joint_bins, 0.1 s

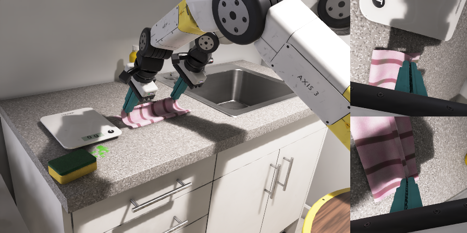R joints -8 54 11 65 -37 38 -58, 858 -7 51, 50 2 -87, 87 4 50, 2. L joints 8 48 13 72 -33 33 -69, 851 189 50, 50 2 -87, 87 3 50, 2. Camera 65 664 450, 69 -59 -42, -62 -78 7

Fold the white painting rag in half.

128 132 127 124 127 127 128 1 127 132 127 125 127 126 128 0
